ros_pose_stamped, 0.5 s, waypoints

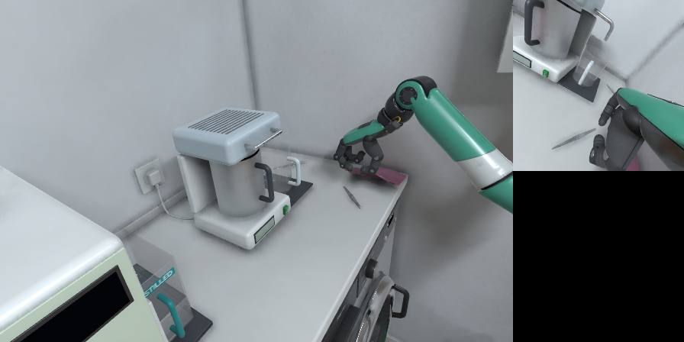R 605 -116 76, 0 -1 -100, 100 -10 0, 10, tips 24 37 133, 26 80 136, 9 54 93. Camera 341 647 523, 57 -67 -47, -80 -59 -12
pose: {position: {x: 0.6047, y: -0.1165, z: 0.0763}, orientation: {x: 0.741, y: 0.672, z: -0.002, w: 0.002}}
gripper: {position: 0.0101}
thumb: {thumb_x: 0.0238, thumb_y: 0.0365, thumb_z: 0.1331}
index: {index_x: 0.0260, index_y: 0.0799, index_z: 0.1358}
middle: {middle_x: 0.0087, middle_y: 0.0542, middle_z: 0.0926}

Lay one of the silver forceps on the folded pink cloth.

pose: {position: {x: 0.6115, y: -0.1008, z: 0.0512}, orientation: {x: 0.508, y: 0.861, z: 0.000, w: -0.002}}
gripper: {position: 0.0103}
thumb: {thumb_x: 0.0237, thumb_y: 0.0369, thumb_z: 0.1335}
index: {index_x: 0.0260, index_y: 0.0798, index_z: 0.1358}
middle: {middle_x: 0.0087, middle_y: 0.0542, middle_z: 0.0928}
